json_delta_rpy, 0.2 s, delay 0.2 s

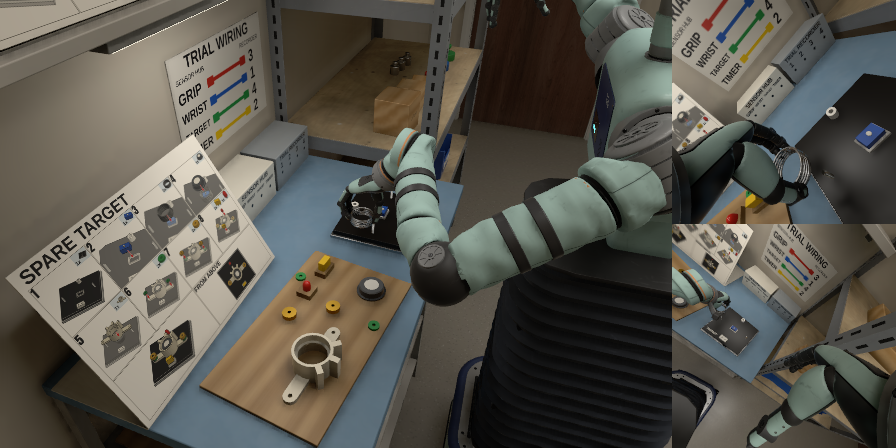R 267 -183 434, -34 7 -94, 92 -19 -34, 81, tips 13 -10 103, 18 89 104, 3 90 105. L 497 66 79, 0 0 -100, -100 5 0, 42, tips 12 -11 104, 20 -65 105, 5 -66 105. Base. Camera 274 894 712, 26 -75 -61, -95 -32 0

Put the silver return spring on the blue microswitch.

{"right": {"position": {"x": 0.0, "y": -0.3, "z": -0.1}}, "left": {"position": {"x": -6.2, "y": -28.6, "z": -9.9}, "grip": 0.33}}
